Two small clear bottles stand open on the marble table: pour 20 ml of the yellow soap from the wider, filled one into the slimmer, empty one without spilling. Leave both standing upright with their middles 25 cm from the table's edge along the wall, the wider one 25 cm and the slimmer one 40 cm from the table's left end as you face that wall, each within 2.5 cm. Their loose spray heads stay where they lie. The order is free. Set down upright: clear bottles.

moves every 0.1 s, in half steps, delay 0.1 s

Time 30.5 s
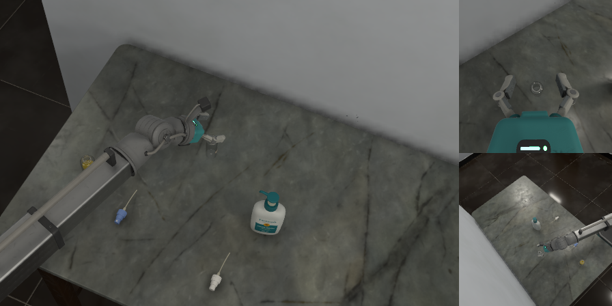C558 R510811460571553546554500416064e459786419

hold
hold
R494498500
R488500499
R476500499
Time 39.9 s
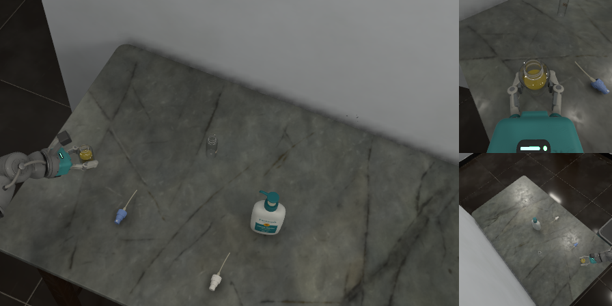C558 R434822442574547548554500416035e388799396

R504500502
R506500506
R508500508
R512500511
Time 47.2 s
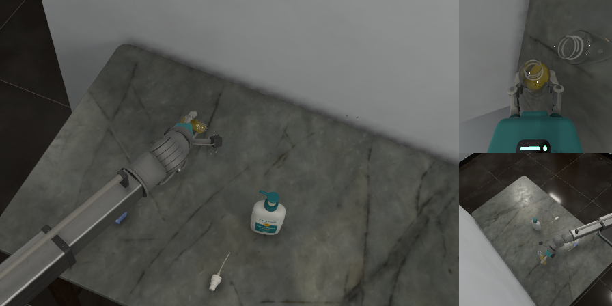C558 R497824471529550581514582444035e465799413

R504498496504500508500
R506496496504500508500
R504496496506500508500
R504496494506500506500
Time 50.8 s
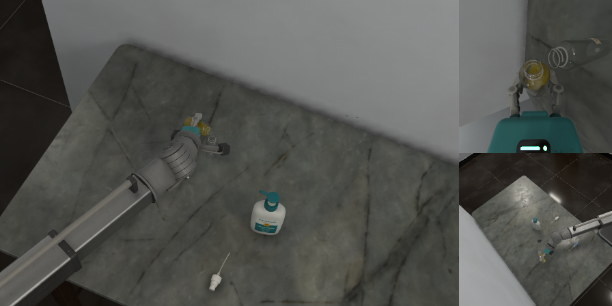C558 R500823469523548585501587451035e471799410

hold
hold
hold
hold
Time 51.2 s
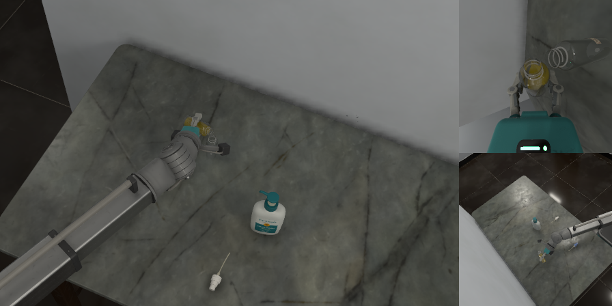C558 R500823469523548585501587451035e471799410

hold
hold
hold
hold
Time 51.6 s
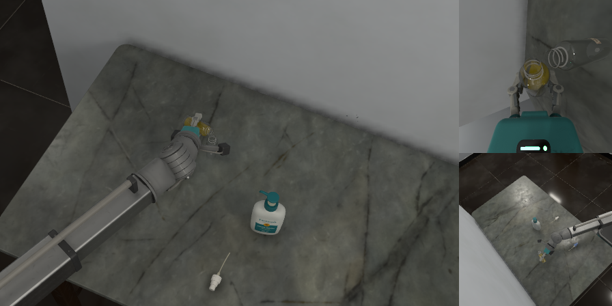C558 R500823469523548585501587451035e471799410

hold
hold
hold
hold
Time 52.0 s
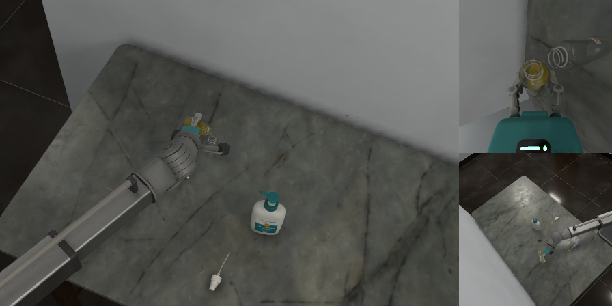C558 R500823469523548585501587451035e471799410

hold
hold
hold
hold
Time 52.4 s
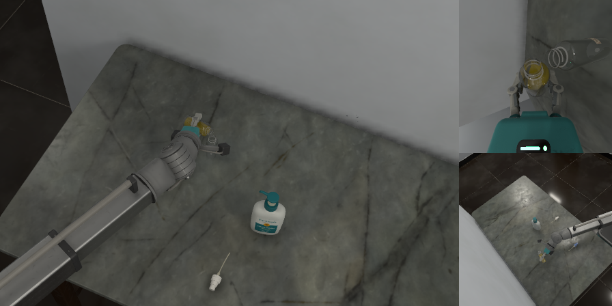C558 R500823469523548585501587451035e471799410

hold
hold
hold
R500500500502500502500
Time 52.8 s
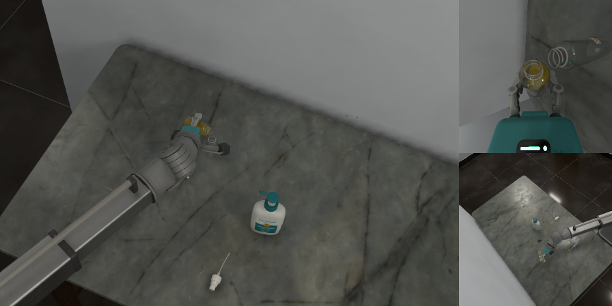C558 R500823469523548585501587451035e471799410

hold
hold
hold
R500498500500500502500
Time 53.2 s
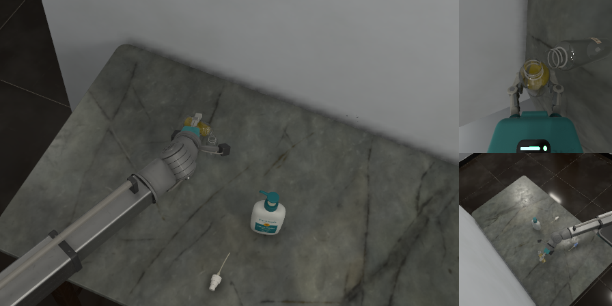C558 R500823469522547585500587451035e471800410

R498498500502500504500
hold
R500498500502500502500
R500498500502500504500
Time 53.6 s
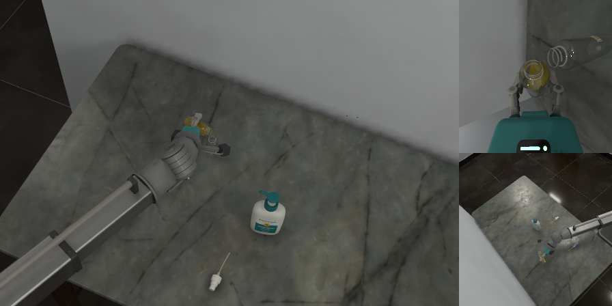C558 R499823469522547586498588452035e471800410

R500498500502500504500
R500498500502502504500
R500498500502502504500
R498498500502500504500
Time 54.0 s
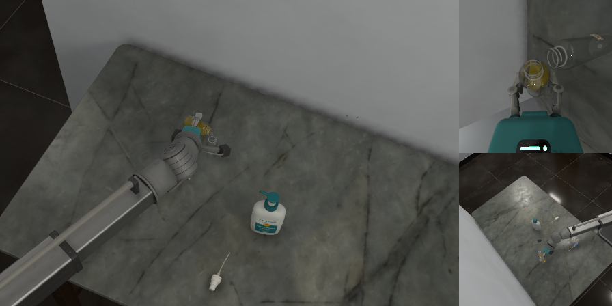C558 R500823469521546586495588454035e472800410

R498498500502500504500
R500498500502500504500
R500498498500500504500
R500500498500500504500
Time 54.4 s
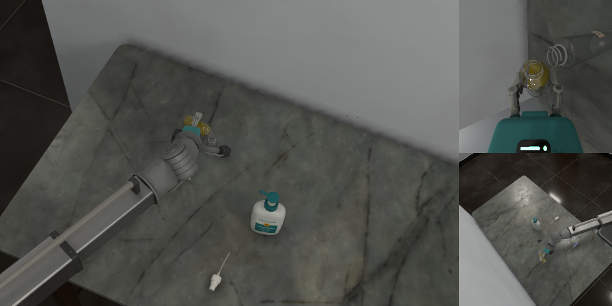C558 R499822469519546587492589455035e472800409

R500498500502500504500
hold
R500500500502500502500
hold
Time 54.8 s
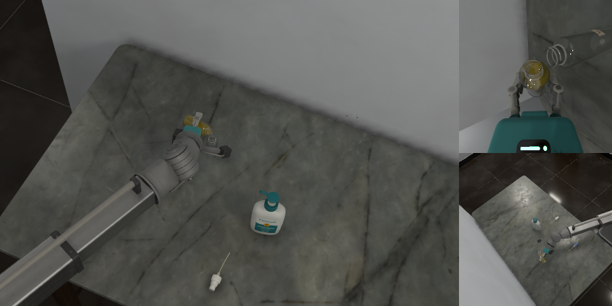C558 R499822469518546587490589455035e473799409

R500500498502500502500
hold
hold
hold
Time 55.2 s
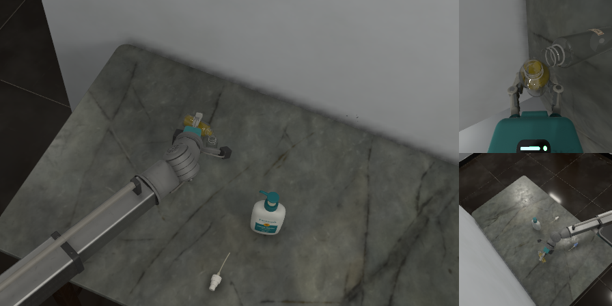C558 R499822469517546587489589456035e473800409

hold
hold
hold
hold
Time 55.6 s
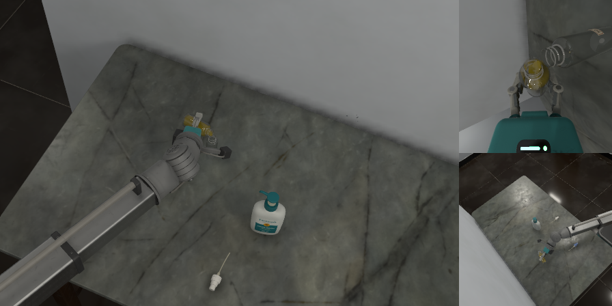C558 R499822469517546587489589456035e473800409

hold
hold
hold
hold
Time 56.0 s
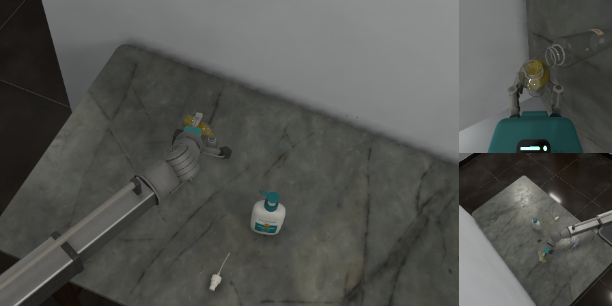C558 R499822469517546587489589456035e473800409

hold
hold
hold
hold
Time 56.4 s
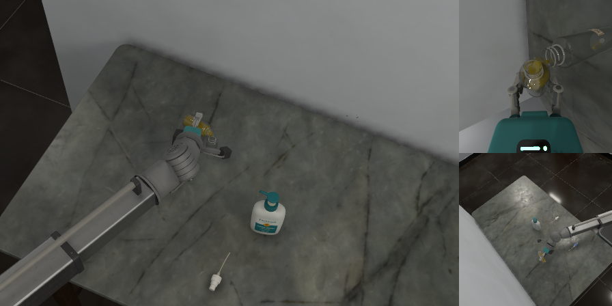C558 R499822469517546587489589456035e473800409

hold
hold
hold
hold
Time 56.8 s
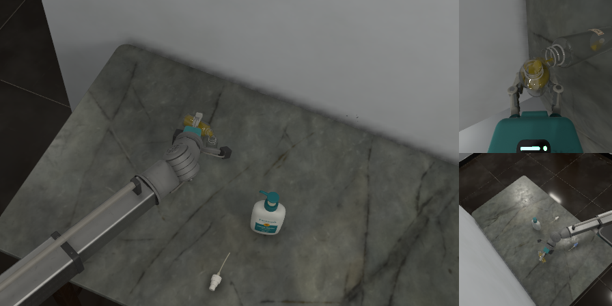C558 R499822469517546587489589456035e473800409

hold
hold
hold
hold
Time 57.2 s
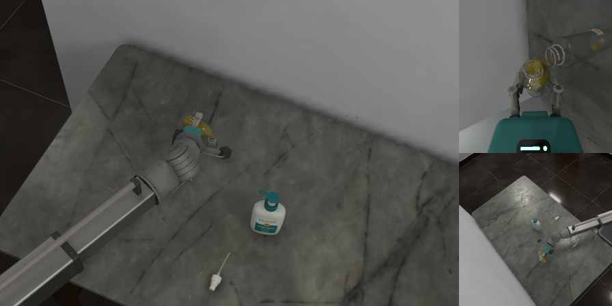C558 R499822469517546587489589456035e473800409

hold
hold
hold
hold
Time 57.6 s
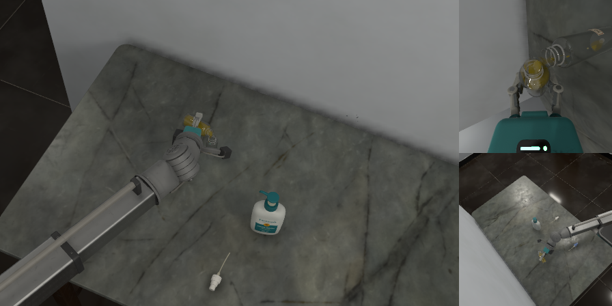C558 R499822469517546587489589456035e473800409

hold
hold
hold
hold
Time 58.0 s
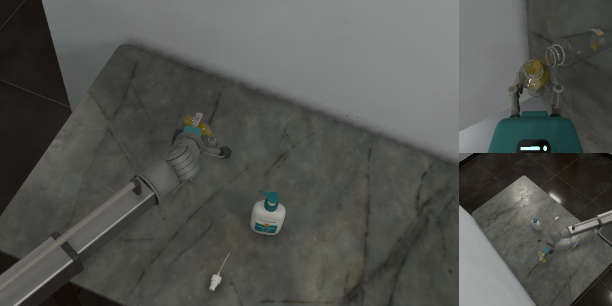C558 R499822469517546587489589456035e473800409

hold
hold
hold
hold
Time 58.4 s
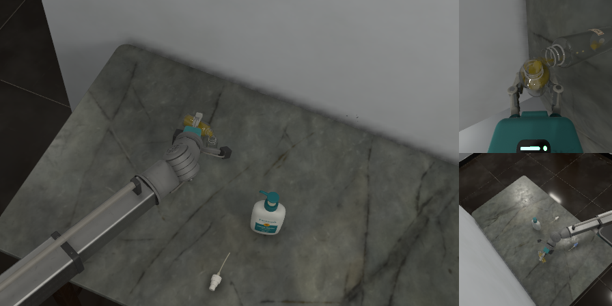C558 R499822469517546587489589456035e473800409

hold
hold
hold
hold
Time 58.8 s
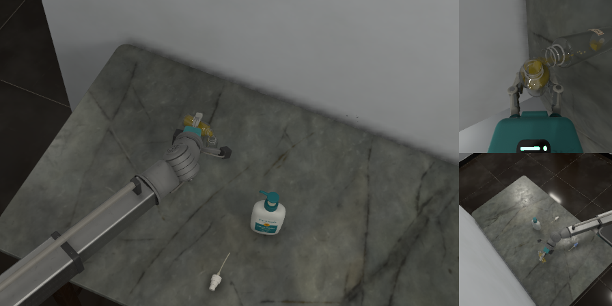C558 R499822469517546587489589456035e473800409

hold
hold
hold
hold
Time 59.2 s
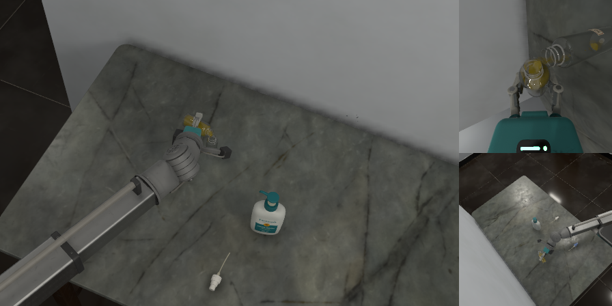C558 R499822469517546587489589456035e473800409

hold
hold
hold
hold
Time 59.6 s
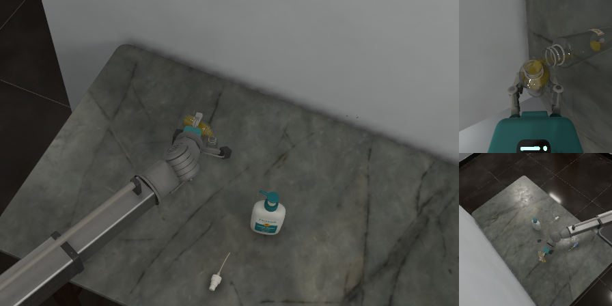C558 R499822469517546587489589456035e473800409

hold
hold
hold
hold
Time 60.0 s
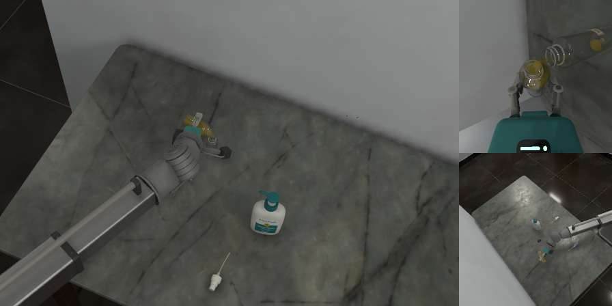C558 R499822469517546587489589456035e473800409

hold
hold
hold
hold
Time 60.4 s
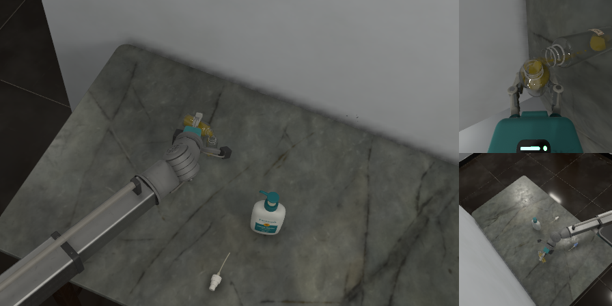C558 R499822469517546587489589456035e473800409

hold
hold
hold
hold
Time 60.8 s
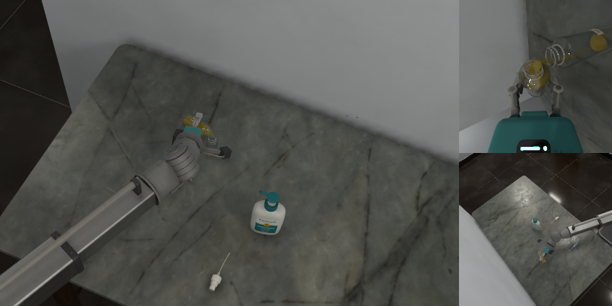C558 R499822469517546587489589456035e473800409

hold
hold
hold
hold
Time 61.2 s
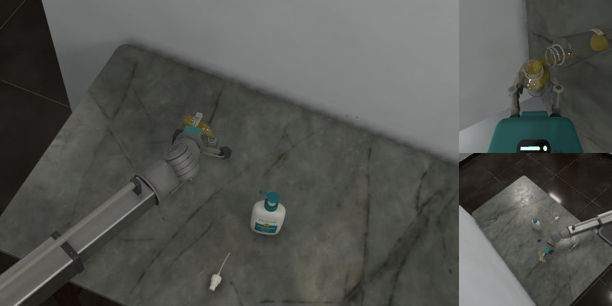C558 R499822469517546587489589456035e473800409

hold
hold
hold
hold
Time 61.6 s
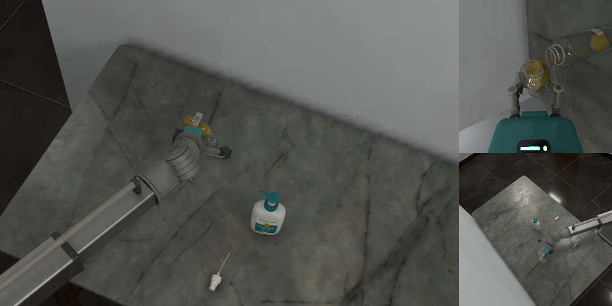C558 R499822469517546587489589456035e473800409

hold
hold
hold
hold
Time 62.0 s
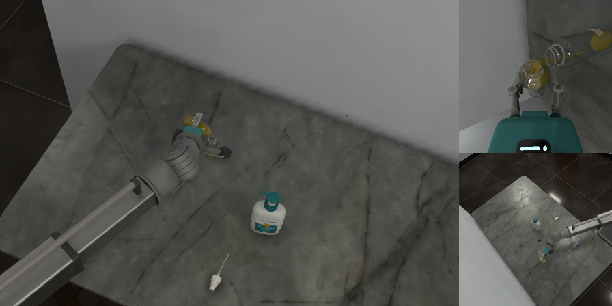C558 R499822469517546587489589456035e473800409

hold
hold
hold
hold
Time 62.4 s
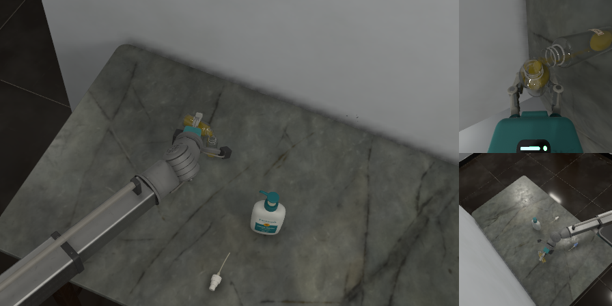C558 R499822469517546587489589456035e473800409

hold
hold
hold
hold
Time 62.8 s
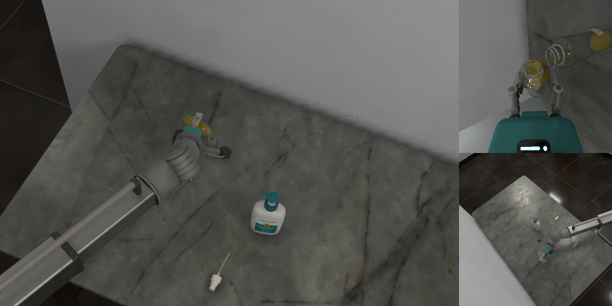C558 R499822469517546587489589456035e473800409

hold
hold
hold
hold
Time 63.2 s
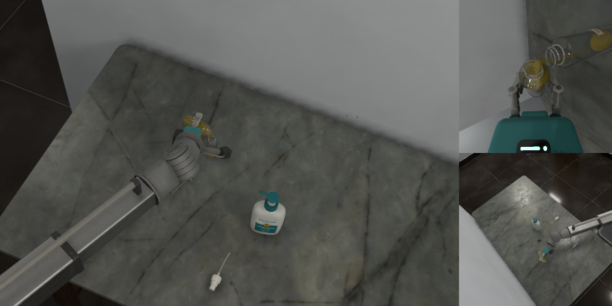C558 R499822469517546587489589456035e473800409

hold
hold
hold
hold
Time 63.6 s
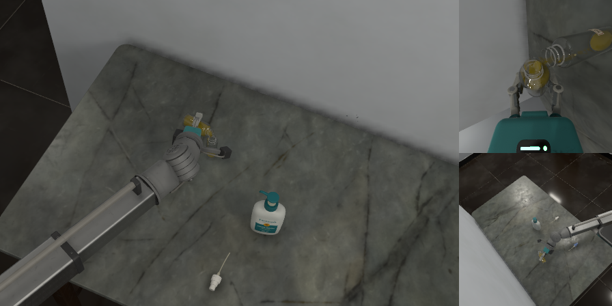C558 R499822469517546587489589456035e473800409

hold
hold
hold
hold
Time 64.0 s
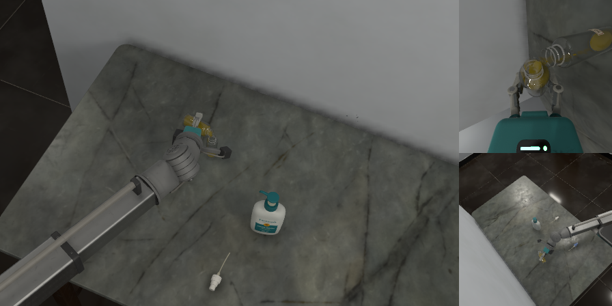C558 R499822469517546587489589456035e473800409

hold
hold
hold
hold
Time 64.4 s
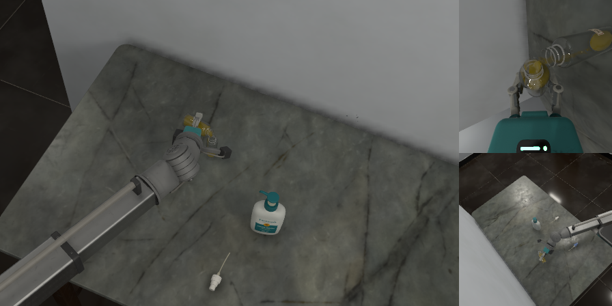C558 R499822469517546587489589456035e473800409

hold
hold
hold
hold
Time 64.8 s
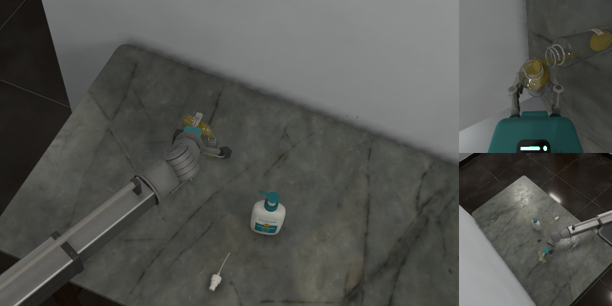C558 R499822469517546587489589456035e473800409

hold
hold
hold
hold
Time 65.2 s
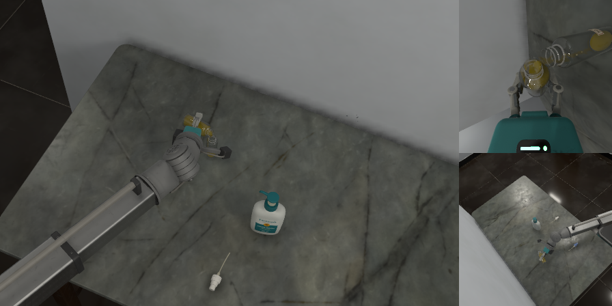C558 R499822469517546587489589456035e473800409

hold
hold
hold
hold
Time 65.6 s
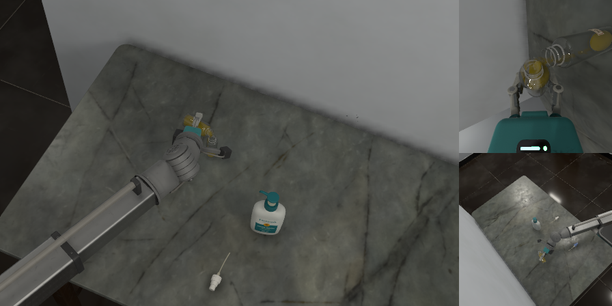C558 R499822469517546587489589456035e473800409

hold
hold
hold
hold
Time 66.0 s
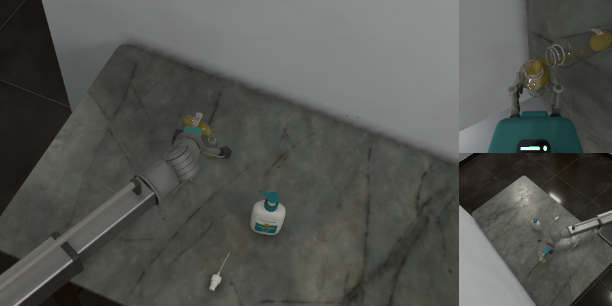C558 R499822469517546587489589456035e473800409

hold
hold
hold
R500498500500500502500
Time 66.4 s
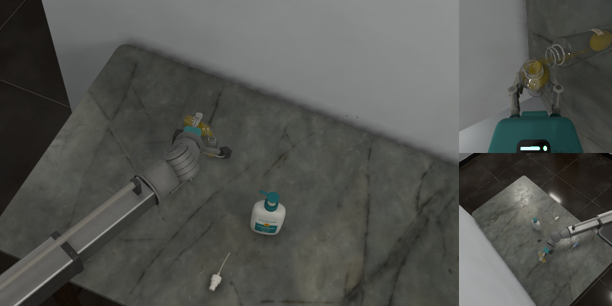C558 R499822469517546587489589456035e473800409

hold
R500498500500500502500
R500498500502500502500
hold
